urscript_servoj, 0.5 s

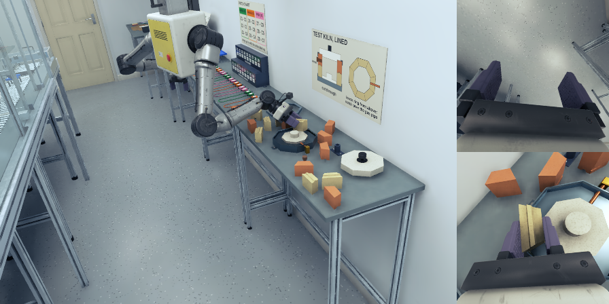R joints -30 18 19 127 -22 -69 -120, 288 -515 921, 43 -71 -56, -85 -52 0, 32. L joints -52 44 32 121 52 -81 31, 170 523 882, 0 0 -100, 50 -87 0, 94. Torso joints 447. Base. Camera -732 -1691 1636, 42 77 -48, 84 -53 -12
servoj([-0.5223, 0.3189, 0.3254, 2.2165, -0.3830, -1.2065, -2.0963]) # right
rq_move(169) # right
servoj([-0.9092, 0.7609, 0.5601, 2.1061, 0.9067, -1.4182, 0.5465]) # left
rq_move(0) # left
set_torso([0.447])
set_base([0.000, 0.000, 0.0000])

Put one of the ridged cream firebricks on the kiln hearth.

servoj([-0.5227, 0.3000, 0.3253, 2.1922, -0.3971, -1.1732, -2.0931]) # right
rq_move(137) # right
set_base([0.000, 0.000, 0.0001])
